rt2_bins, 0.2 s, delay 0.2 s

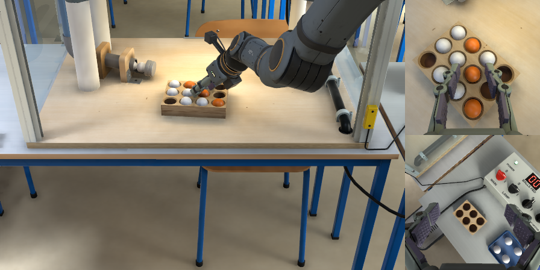R 520 -233 239, 32 46 -83, 75 -66 -7, 106. L 573 478 54, 51 43 -74, 65 -76 0, 44. Camera -640 479 769, 81 0 -58, 0 -100 0

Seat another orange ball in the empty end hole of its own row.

0 128 128 128 128 128 128 0 128 128 128 128 128 128 199
